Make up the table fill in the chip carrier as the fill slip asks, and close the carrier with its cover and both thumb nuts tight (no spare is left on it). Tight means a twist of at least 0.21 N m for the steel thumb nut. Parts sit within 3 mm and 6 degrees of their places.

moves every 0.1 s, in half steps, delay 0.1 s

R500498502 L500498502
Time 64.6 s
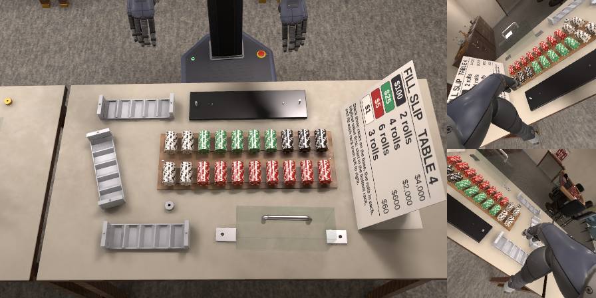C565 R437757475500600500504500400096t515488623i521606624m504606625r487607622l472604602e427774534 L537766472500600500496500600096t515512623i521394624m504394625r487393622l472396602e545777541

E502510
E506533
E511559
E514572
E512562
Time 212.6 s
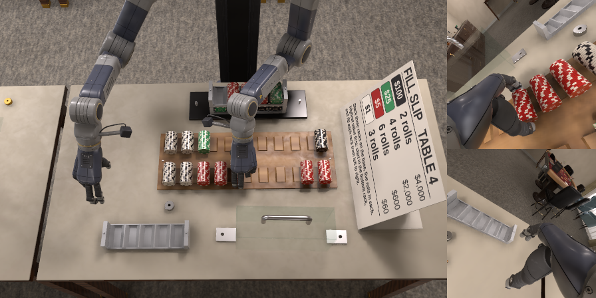C565 R402787362500600500483500401090t514494624i524599626m506599625r490540566l479539559e410764461 L498817380499600500501500600066t515493625i523411625m506414626r490460566l479461559e546781468

Lt500499500i500501500m500502500
Lt500490499i500506500m500507499r500500499l500500499
Lt501481498i499510500m500511499r500500497l500500497
Lt501477497i499511500m500512498
Lt501478498m500512498r500500497
Lt501476497i499512500m500515498r500500497l501499498
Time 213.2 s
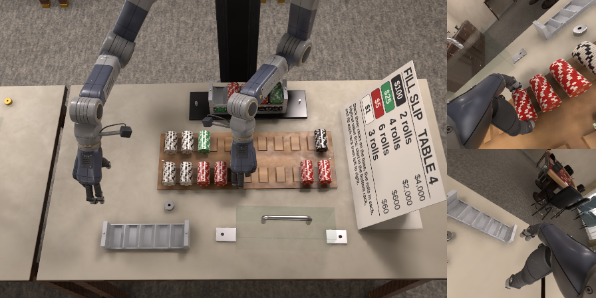C565 R402787362500600500483500401090t514494624i524599626m506599625r490540566l479539559e410764461 L498817380499600500501500600061t515490624i523414625m506414625r490460563l479461557e546781468

Ll501499498
Lr500500497l501499498
L502496502r500500497l500500498
L502488502
L502474502i500511499r500499497l500500498
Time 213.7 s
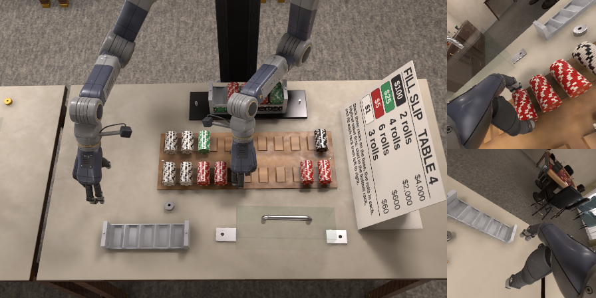C565 R402787362500600500483500401090t514494624i524599626m506599625r490540566l479539559e410764461 L498817380500600500501500600061t515490624i523415626m506415625r490460559l479460554e546781468

L502460502
L502448502
L500438502i499510499r499499499l500499499
L500428502
L502420504
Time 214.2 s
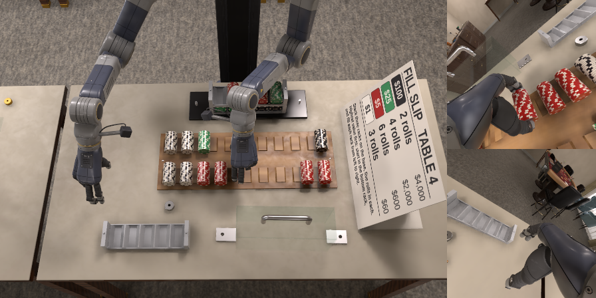C565 R402787362500600500483500401090t514494624i524599626m506599625r490540566l479539559e410764461 L498804380499600500501500600061t515490624i524415625m507415625r490458557l479459552e544779465

L500424518500500498500
L495436542
L490456566
L486478580
L484494584500500500500
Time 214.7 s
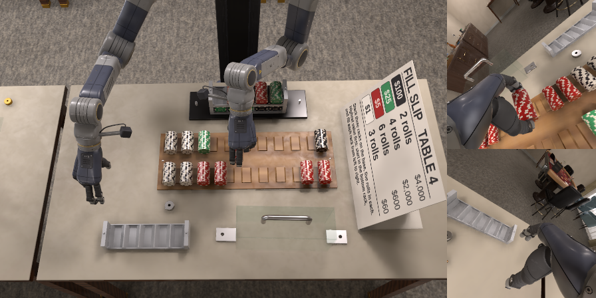C565 R402787362500600500483500401090t514494624i524599626m506599625r490540566l479539559e410764461 L496788390500600500501500600061t515490624i524415625m507415625r490458556l478459551e543779466

L486498584
L486498584
L484498586
L484500586
L484500586
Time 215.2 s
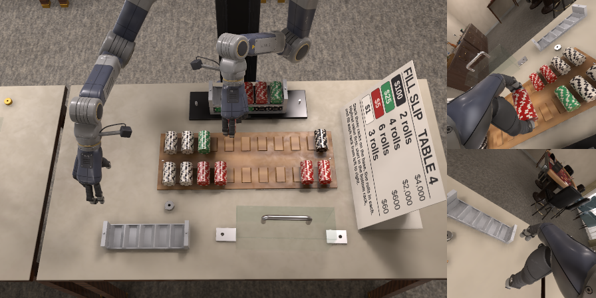C565 R402787362500600500484500401090t514494624i524599626m506599625r490540566l479539559e410764461 L492788413500600499501501600061t515490624i524415625m507415625r490458556l478459551e546783476

L486498584
L486498584
L486500584
L488502582
L492514570
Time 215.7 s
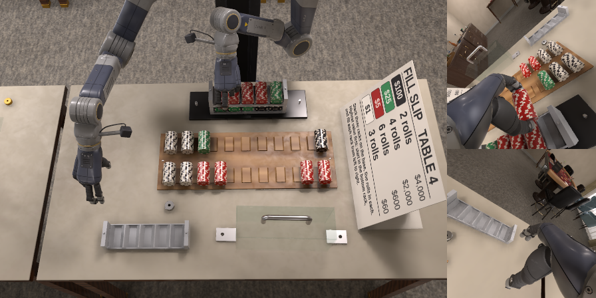C565 R402787362500600500483500401090t514494624i524599626m506599625r490540566l479539559e410764461 L487788436500600499501501600061t515490624i524415625m507415625r490458556l478459551e549784482

L495534544
L499548522
L500544508
L500532502
L502518500
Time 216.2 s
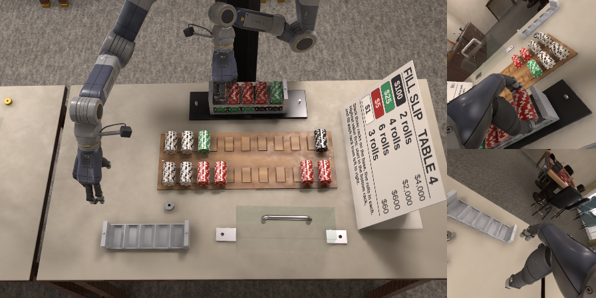C565 R402787362500600500483500401090t514494624i524599626m506599625r490540566l479539559e410764461 L486798445500600500501500600060t515490624i524415625m507415625r490458556l478459551e554784487

L502510502
hold
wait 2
L502498502
L502500500
L502502500
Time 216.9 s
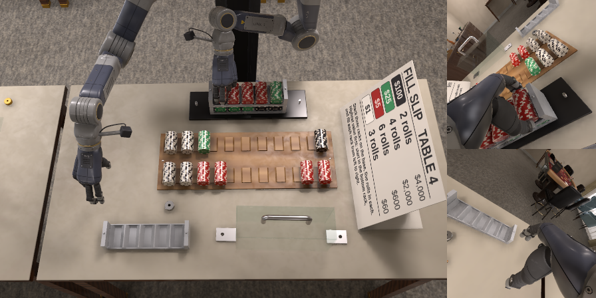C565 R402787362500600500483500401090t514494624i524599626m506599625r490540566l479539559e410764461 L486800444500600500501500600060t515490624i524415625m507415625r490458556l478459551e555785488

L502504502
L500504502
L500502502
L502502502
L502504502
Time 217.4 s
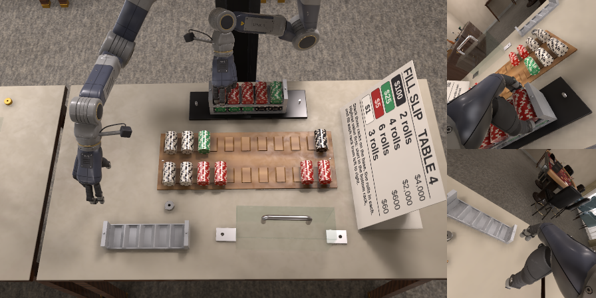C565 R402787362500600500483500401090t514494624i524599626m506599625r490540566l479539559e410764461 L486802444500600500501500600060t515490624i524415625m507415625r490458556l478459551e555785488

L502504502
L502504502
L502504502
L502502502
L502502502
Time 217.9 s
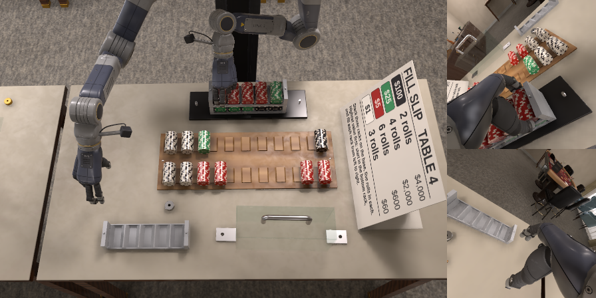C565 R402787362500600500483500401090t514494624i524599626m506599625r490540566l479539559e410764461 L486803444500600500501500600060t515490624i524415625m507415625r490458556l478459551e556785489

L502504502
hold
hold
L502498502
hold
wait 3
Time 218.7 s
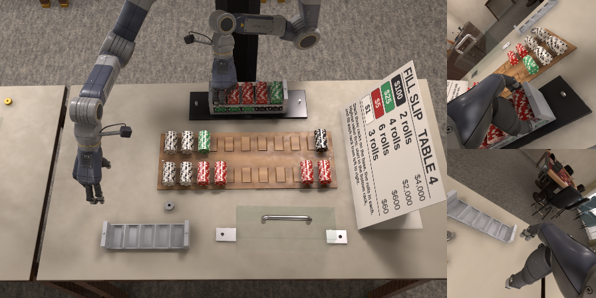C565 R402787362500600500483500401090t514494624i524599626m506599625r490540566l479539559e410764461 L486804444500600500501500600060t515490624i524415625m507415625r490458556l478459551e556785489

hold
L502500502t500487499i500505500m500507499
Lt501500500i500501500m500501500
Lt500502500i500498500m500499500
Lt500502500i500497500m500497500
Lt500503500i500496500m500496500
Lt500508500i500493500m500492500r500501502l500501502
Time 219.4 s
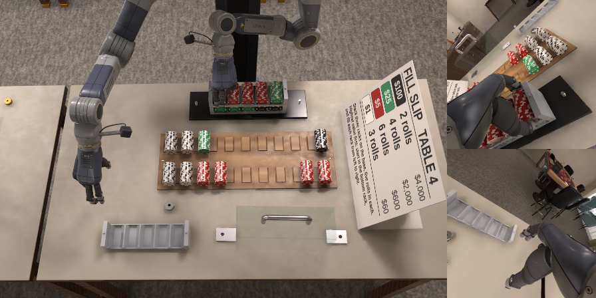C565 R402787362500600500483500401090t514494624i524599626m506599625r490540566l479539559e410764461 L486804444500600500501500600067t516494624i524412625m507412625r490458556l478459551e556785489

Lt500509500i500493500m500492500l500501504
Lm500495500r500501506l500501503
Lt499502500r500501504l501501505
hold
Lr500500502l501501504
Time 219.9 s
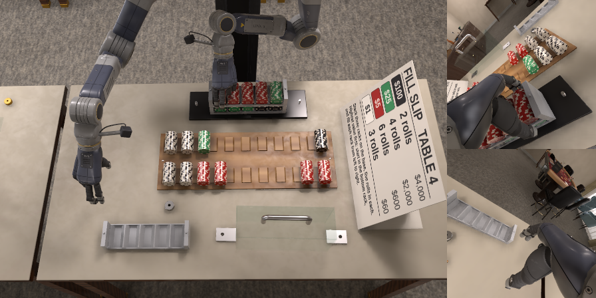C565 R402787362500600500483500401090t514494624i524599626m506599625r490540566l479539559e410764461 L486804444500600500501500600082t515502625i524405625m507405625r490460562l479461557e556785489

Lr500500502l500500502
Lr500500502
Lr500500502l500500501
Lr500500502
R504498500 L502494502
R506500498 L502488502
R510502494 L502478502
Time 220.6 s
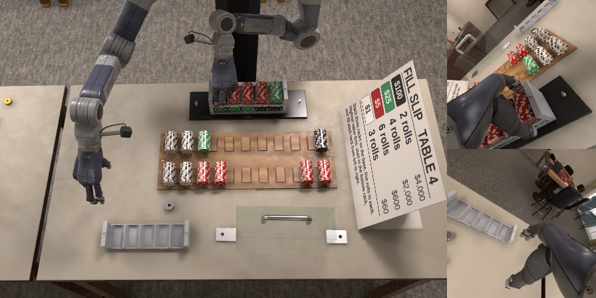C565 R403787361500600500484500401090t514494624i524599626m506599625r490540566l479539559e410763460 L486803444500600500501500600082t515502625i524405625m507405625r490460566l479461560e556785489

R514502492500498500500 L502468502
R516504488 L502458502
R520506482500496500500 L504448502
R523506477 L512444494
R525506475498496500500 L526448481
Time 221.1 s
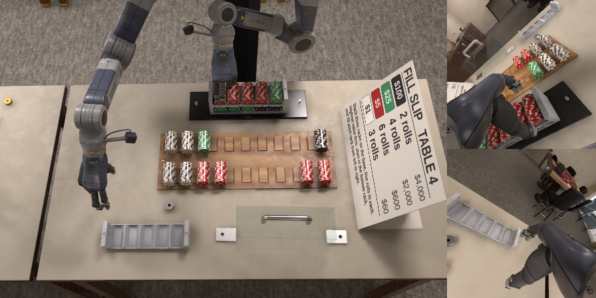C565 R407789357500600500486500401090t514494624i524599626m506599625r490540566l479539559e411762457 L487791444500600500502500600082t515502625i524405625m507405625r490460566l479461560e550784484

R527510475498496500500 L539460467
R527510475500496502500 L549476459
R527508475500496502500 L557486455
R527508475498496500500 L557488455
R527510475498496500500 L557488457
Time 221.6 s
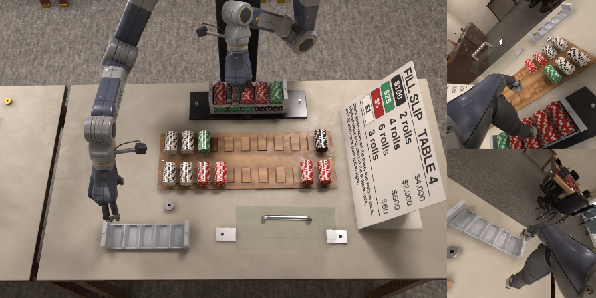C565 R414792349500600500490500401090t514494624i524599626m506599625r490540566l479539559e414760451 L499784432500600500501500600082t515502625i524405625m507405625r490460566l479461560e553784485

R527510475500496500500 L555488455500502500500
R527508475500496500500 L555488455
R527508475500496500500 L557488459
R525508475498496500500 L559488467
R525510475498496500500 L565488476
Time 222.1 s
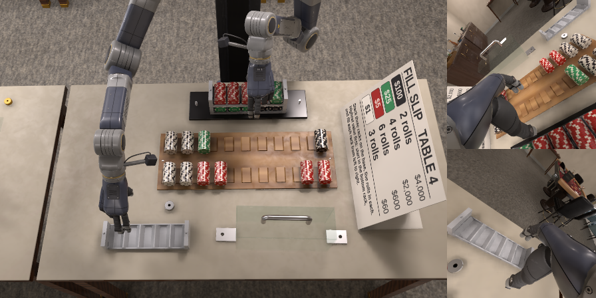C565 R421796341500600500494500400090t514494624i524599626m506599625r490540566l479539559e418756445 L515781420500600500502500600082t515502625i524405625m507405625r490460566l479461560e554784486

R525514477500496500500 L570488488498500500500
R525514477 L572488500
R523520479498498500500 L572488508
R520524482498496500500 L570488510
R516528486 L570488510
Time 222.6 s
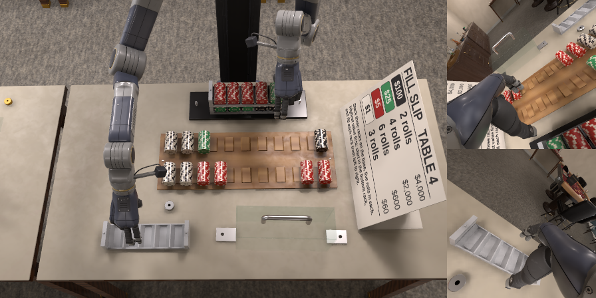C565 R427801335500600500497500400090t514494624i524599626m506599625r490540566l479539559e423753439 L534778419500600500503500600082t515502625i524405625m507405625r490460566l479461560e556785492

R512532488 L572488510
R510534492 L574488510
R508534496498498502500 L574488510
R504536500 L572488508
R502536502500500500500 L572488508
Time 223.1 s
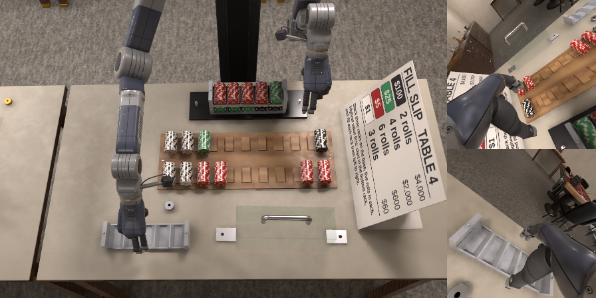C565 R429811332499600500498500400090t514494624i524599626m506599625r490540566l479539559e427752436 L554775421500600500503500600082t515502625i524405625m507405625r490460566l479461560e554785493

R500534502 L568490510
R500530500 L560490509
R500526502 L548492507
R500518502 L538494505
R500512502 L528496505
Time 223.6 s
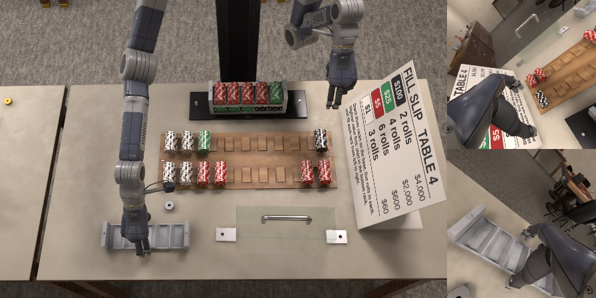C565 R429820332500600500498500400090t514494624i524599626m506599625r490540566l479539559e431750434 L569772423500600500503500600082t515502625i524405625m507405625r490460566l479461560e554784486

R500506502 L518496506
R500502504 L508496504
hold
hold
hold
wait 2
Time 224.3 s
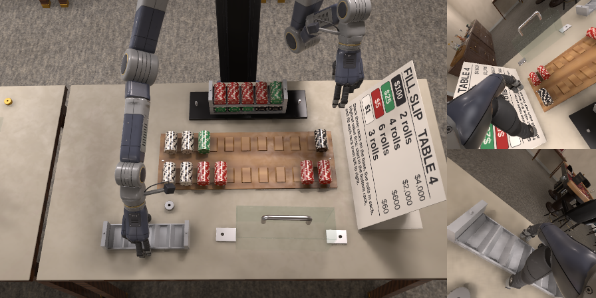C565 R429821332500600500498500400090t514494624i524599626m506599625r490540566l479539559e431750434 L571772423500600500502500600082t515502625i524405625m507405625r490460566l479461560e554784484

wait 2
Rt501505500i500496500m500495500
hold
R500498504
Rt500504500i500497500m500495500
Rt500505500i500497500m500495500
Ri500497500m500495500
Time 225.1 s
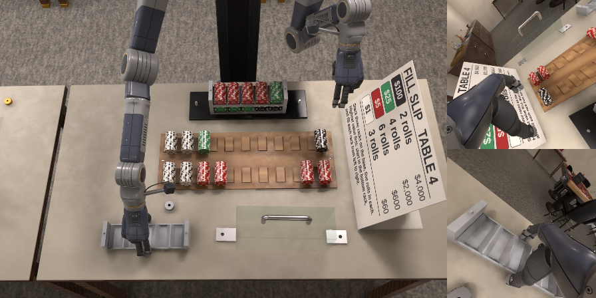C565 R429821332500600500498500400078t515500624i524594626m506593625r490540566l479539559e431750434 L571772423500600500502500600082t515502625i524405625m507405625r490460566l479461560e554784484

Rt500505500i500497500m500495500
Rt500499500i500497500m500501500
Rt500499500i500497500m500501500
Rt500505500i500499500m500498500
Rt501519500i500493500m500491499r500500498l500501498
Rt501531497i499487500m500485498r500500497l501500497
Rt502533496i499484500m500483498l501500497
R502494502t502533495i499483499m500482497r500500497l501500498
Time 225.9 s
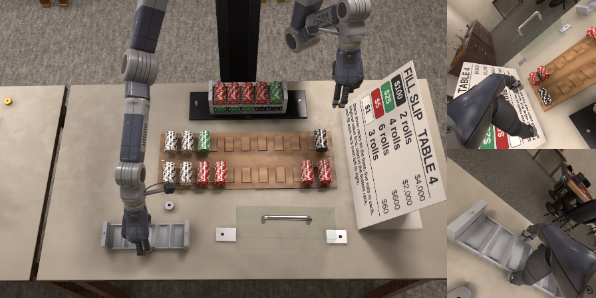C565 R429821332500600500498500400069t515506625i524590626m506590625r490540564l479539557e431750434 L571772423500600500502500600082t515502625i524405625m507405625r490460566l479461560e554784484

R502490502r500500497l500500498
R502482502l500500498
R500474504r500500497l500500498 L502500504
R500466506
R500456506r500501497l500501498
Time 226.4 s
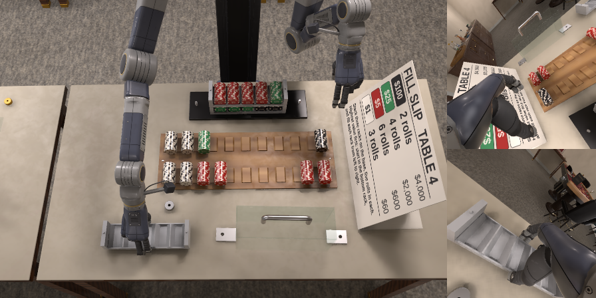C565 R429817332499600500498500400069t515506624i524589625m507590625r490540560l479539554e429752435 L572772423500600500502500600082t515502625i524405625m507405625r490460566l479461560e554784485

R500448506
R500442504e480492502
R504438508r500501498l500501499e478492503
R506430514
R515434526
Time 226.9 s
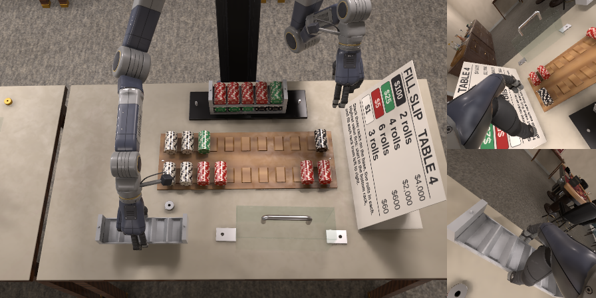C565 R429803333499600500498500400069t516506624i524589625m507590625r490541557l479541552e423752438 L572772423500600500502500600082t515502625i524405625m507405625r490460566l479461560e554784485

R525446539i499484500r499501499l500501499
R533462553
R538476561
R542486563
R544490563
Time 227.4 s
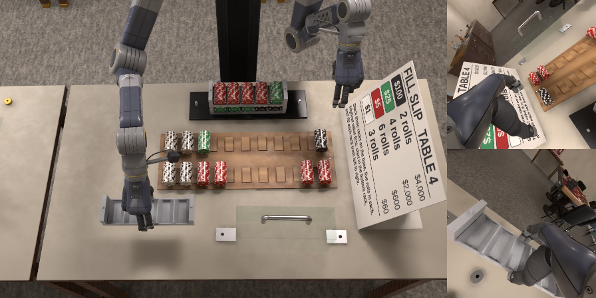C565 R437792345499600499498499400069t516506624i524590625m507590625r490542556l478542551e421761447 L571772423500600500502500600082t515502625i524405625m507405625r490460566l479461560e554784485

R542490561
R544490561
R542490563e503524530
R542490565
R542490563
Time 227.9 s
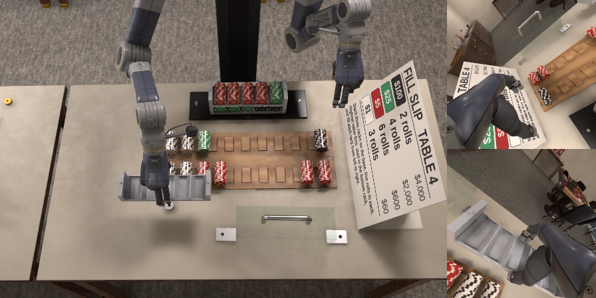C565 R449789362499600499498499400069t516506624i524590625m507590625r490542556l478542551e422769457 L572772423500600500502500600082t515502625i524405625m507405625r490460566l479461560e554784484

R542490563
R542490563
R542490563
R542488563
R542488563
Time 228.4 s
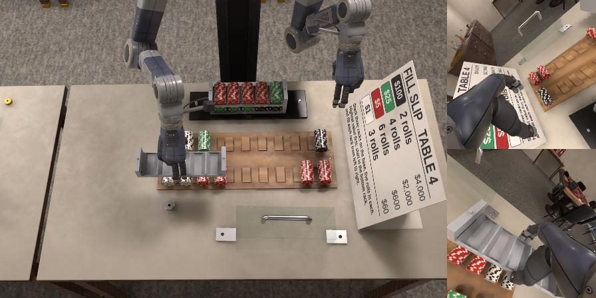C565 R460787379500600499498499400069t516506624i524590625m507590625r490542556l478542551e427775465 L572772423500600500502500600082t515502625i524405625m507405625r490460566l479461560e554784484

R542490563
R542490565e513512524
R542490565e513510522
R542492563e517512522
R544494561e518512520
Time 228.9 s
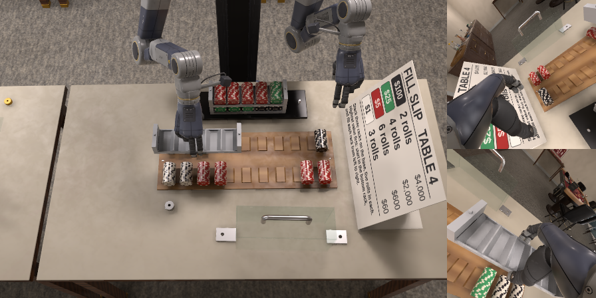C565 R472784396500600499498499400069t516506624i524590625m507590625r490542556l478542551e432779473 L572772423500600500502500600082t515502625i524405625m507405625r490460566l479461560e554784485

R544494561e518510518
R544494561e516508516
R544496561e516508514
R544498561e516508512
R544498561e514506510
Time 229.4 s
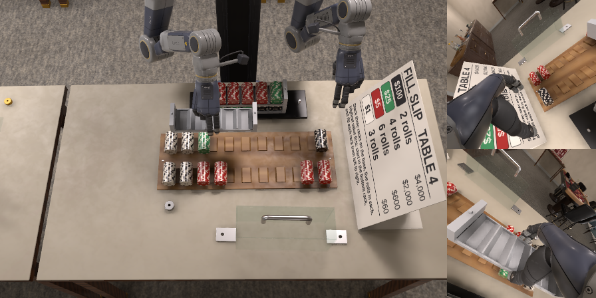C565 R484783412500600499498499400069t516506624i524590625m507590625r490542556l478542551e438782478 L572772423500600500502500600082t515502625i524405625m507405625r490460566l479461560e554784485

R546498561e514504506
R546498561e514502500
R546500561e512502494
R546500561e514500486
R543500559e516498480
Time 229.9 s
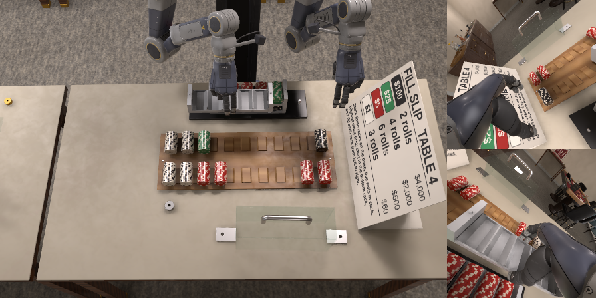C565 R497783429500600499498499400069t516506624i524590625m507590625r490542556l478542551e442782478 L572772423500600500502500600082t515502625i524405625m507405625r490460566l479461560e554784485

R541500555e517498476
R539504551e524500489
R535508545e526506515
R525516537e517510534
R515526524e501510540
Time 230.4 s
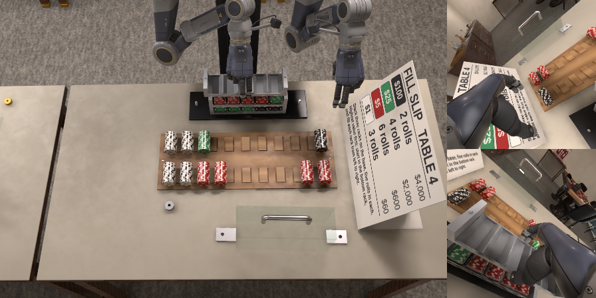C565 R507785442499600500498500400069t516506624i524590625m507590625r490542556l478542551e448783479 L572772423500600500502500600082t515502625i524405625m507405625r490460566l479461560e554784485

R504530512e491510540
R500526504500498498500e489506540
R500518502
R498512500 L498498502
R498506502
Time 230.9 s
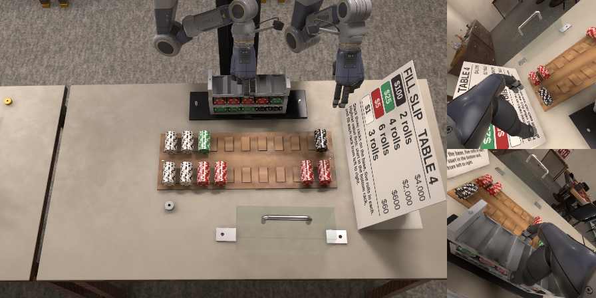C565 R509792444500600500499500400069t516506624i524590625m507590625r490542556l478542551e446784488 L572772423500600500502500600082t515502625i524405625m507405625r490460566l479461560e554784484

hold
R500498502
hold
hold
hold
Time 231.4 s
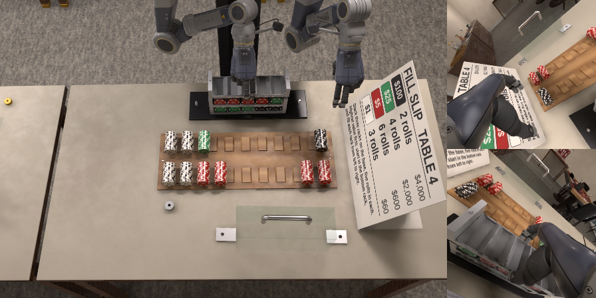C565 R509793444500600500499500400069t516506624i524590625m507590625r490542556l478542551e446784489 L572772423500600500502500600082t515502625i524405625m507405625r490460566l479461560e554784484

hold
R496500502
hold
hold
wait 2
R498502500500502500500
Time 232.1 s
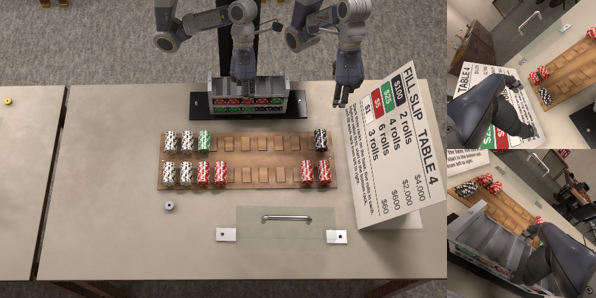C565 R509793444500600500499500400069t516506624i524590625m507590625r490542556l478542551e446784490 L572772423500600500502500600082t515502625i524405625m507405625r490460566l479461560e554784484

hold
R498502502
R498502502
R498502502
hold
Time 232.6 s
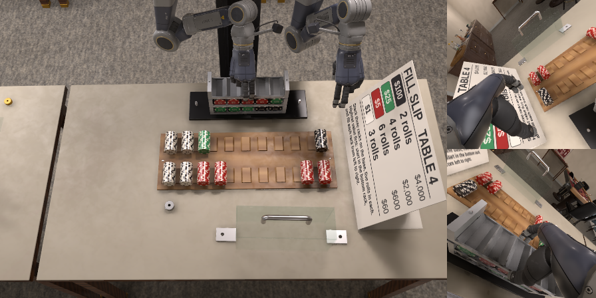C565 R508794444500600500498500400069t516506624i524590625m507590625r490542556l478542551e446784492 L572772423500600500502500600082t515502625i524405625m507405625r490460566l479461560e554784484

R500500502
R500502502
hold
R498502502
hold
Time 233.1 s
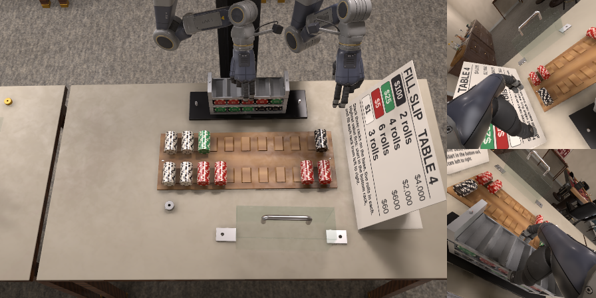C565 R508795444500600500498500400069t516506624i524590625m507590625r490542556l478542551e445784493 L572772423500600500502500600082t515502625i524405625m507405625r490460566l479461560e554784484

R498502502
hold
R498502502
R498502502
R498504502
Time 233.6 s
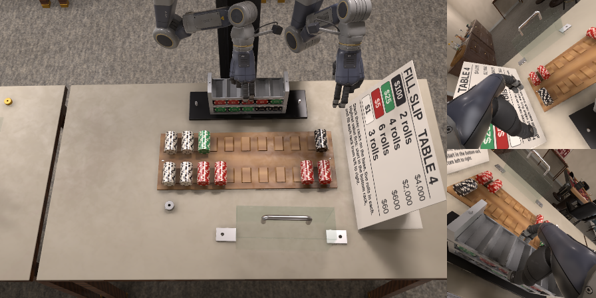C565 R508795444500600500498500400069t516506624i524590625m507590625r490542556l478542551e445784495 L572772423500600500502500600082t515502625i524405625m507405625r490460566l479461560e554784484

hold
R498498502
hold
hold
hold
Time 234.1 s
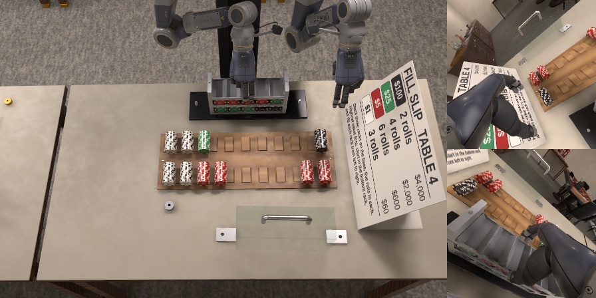C565 R508795444500600500498500400069t516506624i524590626m507590625r490542556l478542551e445784494 L572772423500600500502500600082t515502625i524405625m507405625r490460566l479461560e554784484

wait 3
R500502502
R500506502
hold
R500506502
R500508502
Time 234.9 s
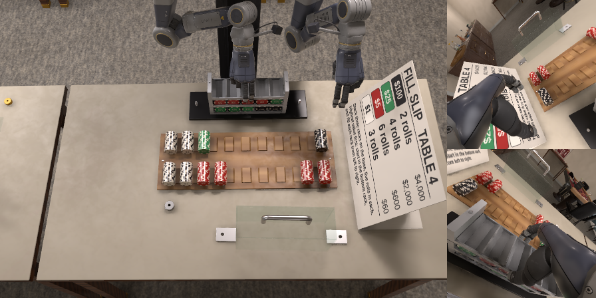C565 R508796444500600500498500400069t515506624i524589625m507589625r490542556l478542551e445784495 L572772423500600500502500600082t515502625i524405625m507405625r490460566l479461560e554784485

hold
hold
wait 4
R500506502t501519499i499491500m500491499
R500504502t500502500i500499500m500499500
Rt500499500i500501500m500501500
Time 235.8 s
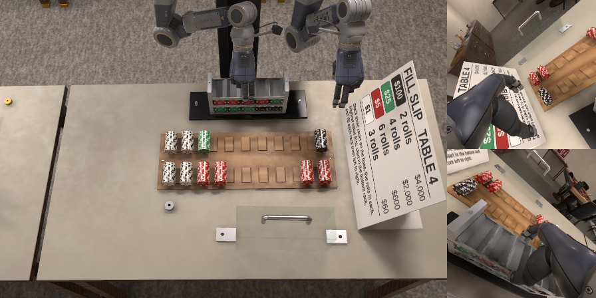C565 R508796444500600500498500400070t515505624i524590625m507590625r490542556l478542551e445784495 L572772423500600500502500600082t515502625i524405625m507405625r490460566l479461560e554784484

Rt500498500i500503500m500502500
Rt500497500i500504500m500504500
Rt500492500i500507500m500507500r500499502l500499501
Rt500490500i500508500m500509500r500499504l500498504
Rt500493500i500504500m500505500r501497505l501497504
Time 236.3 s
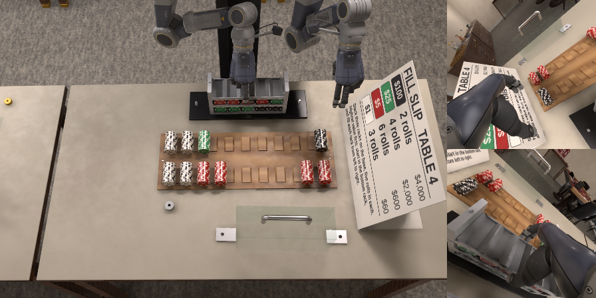C565 R508796444500600500498500400083t515498624i524597625m507596625r490542557l478541551e445784495 L572772423500600500502500600082t515502625i524405625m507405625r490460566l479461560e554784484

Rt500498500r500499506l501499505
hold
R498498502t500501500r500501503l500500503
R498488502r500500502l500499502e500490504 L498488502e500490500
R500472502r500500502l500500502e500474504 L498472502e500474500
